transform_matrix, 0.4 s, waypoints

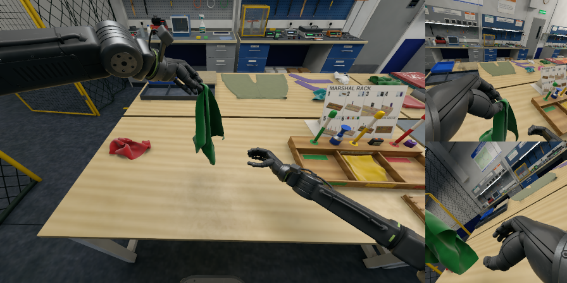R 511 -145 171, 18 97 -17, 98 -18 0, 40, tips 13 13 104, 18 66 105, 3 65 105, -11 66 102, -23 68 92. L 543 34 438, -1 -71 -71, -100 1 0, 0, tips 13 -37 103, 18 -47 105, 3 -47 104, -11 -43 102, -23 -45 92. Base. Head 0 45. Camera 135 -1 636, 71 0 -71, 0 -100 0
right matrix: 0.031 0.983 0.182 0.511 0.169 -0.185 0.968 -0.145 0.985 0.001 -0.171 0.171; gripper: 0.040; thumb: 0.013 0.013 0.104; index: 0.018 0.066 0.105; middle: 0.003 0.065 0.105; ring: -0.011 0.066 0.102; little: -0.023 0.068 0.092
left matrix: -0.011 -1.000 -0.009 0.543 -0.709 0.014 -0.705 0.034 0.705 -0.001 -0.709 0.438; gripper: 0.000; thumb: 0.013 -0.037 0.103; index: 0.018 -0.047 0.105; middle: 0.003 -0.047 0.104; ring: -0.011 -0.043 0.102; little: -0.023 -0.045 0.092
base: 0.000 0.000 0.000
head: -0.001 0.786

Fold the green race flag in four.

right thumb: 0.013 0.012 0.104; ring: -0.011 0.065 0.102; little: -0.023 0.068 0.091
left thumb: 0.014 -0.043 0.100; index: 0.017 -0.043 0.104; middle: 0.004 -0.047 0.104; little: -0.023 -0.046 0.092
